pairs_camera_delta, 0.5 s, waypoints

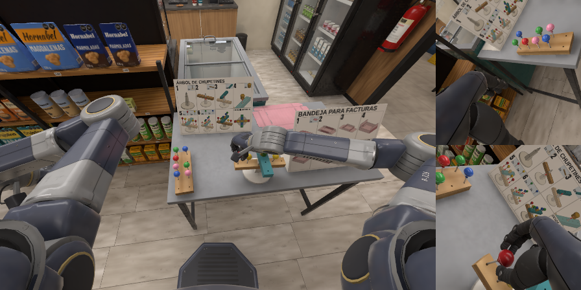R 89 40 652, 4 60 80, -50 -68 54, 23, tips 15 27 124, 24 66 125, 6 66 125, -10 41 63, -21 39 57. L -437 127 532, 0 62 79, -55 66 -52, 96, tips 15 12 123, 21 -106 124, 4 -106 125, -13 -107 122, -28 -104 102. Base. Head 0 52. Camera 1521, 0 -61 -79

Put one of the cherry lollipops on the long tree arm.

R: position x=+2 y=+2 z=+6 grip=-15 thumb thumb_x=+0 thumb_y=+3 thumb_z=-1 index index_x=+0 index_y=-1 index_z=+0 middle middle_x=+0 middle_y=-1 middle_z=+0 ring ring_x=+0 ring_y=+0 ring_z=+0 little little_x=+0 little_y=+0 little_z=+0 | L: position x=+0 y=+0 z=+0 rotation rx=+0.0 ry=+0.0 rz=+0.0 thumb thumb_x=+0 thumb_y=+0 thumb_z=+0 | base forward=+0 left=+0 turn_left=+0.0
